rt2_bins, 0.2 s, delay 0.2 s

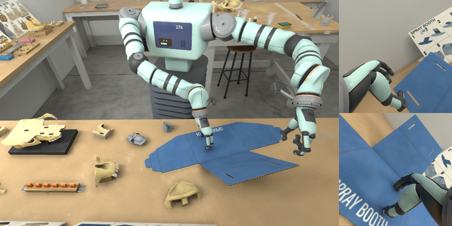R 439 240 15, 0 0 -100, 86 50 0, 54, tips 12 6 105, 18 73 105, 3 72 105. L 574 472 217, 28 -24 -93, -93 -30 -20, 29, tips 12 -11 90, 13 -68 91, 5 -36 62. Base. Camera 973 271 655, -70 -24 -67, -29 96 -4

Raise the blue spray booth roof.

0 128 128 128 128 128 128 78 128 128 128 128 128 128 128 128 128 132 127 129 121 133 137 167 128 128 128 128 128 128 128 128 128 128 128 128
